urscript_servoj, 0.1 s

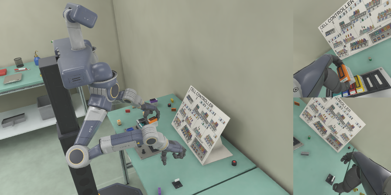R joints -42 -46 69 117 56 -60 -22, 308 -380 151, 0 0 -100, 100 9 0, 75, tips 15 2 124, 24 92 125, 6 91 125, -10 40 66, -22 39 59. L joints -35 6 -24 106 -32 -95 61, 353 -26 147, 2 -1 -100, -99 -16 -2, 50, tips 16 -14 124, 24 -79 125, 6 -79 125, -10 -43 56, -22 -42 51. Torso joints 680. Base. Camera -68 -1171 986, 29 82 -49, 92 -38 -9
servoj([-0.7339, -0.8026, 1.2022, 2.0447, 0.9742, -1.0487, -0.3921]) # right
rq_move(57) # right
set_thumb([0.015, 0.002, 0.124]) # right
set_index([0.024, 0.092, 0.125]) # right
set_middle([0.006, 0.091, 0.125]) # right
set_ring([-0.010, 0.040, 0.066]) # right
set_little([-0.022, 0.039, 0.059]) # right
servoj([-0.6044, 0.1130, -0.4171, 1.8543, -0.5587, -1.6503, 1.0582]) # left
rq_move(121) # left
set_thumb([0.016, -0.014, 0.124]) # left
set_index([0.024, -0.079, 0.125]) # left
set_middle([0.006, -0.079, 0.125]) # left
set_ring([-0.010, -0.043, 0.056]) # left
set_little([-0.022, -0.042, 0.051]) # left
set_torso([0.680])
set_base([0.000, 0.000, 0.0000])

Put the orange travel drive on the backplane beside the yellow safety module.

rq_move(56) # right
set_middle([0.006, 0.091, 0.126]) # right
servoj([-0.6543, 0.1331, -0.4636, 1.7791, -0.5162, -1.5791, 1.0421]) # left
rq_move(161) # left
set_thumb([0.017, -0.042, 0.118]) # left
set_index([0.023, -0.066, 0.123]) # left
set_middle([0.006, -0.065, 0.121]) # left
set_ring([-0.010, -0.043, 0.055]) # left
set_little([-0.021, -0.042, 0.051]) # left
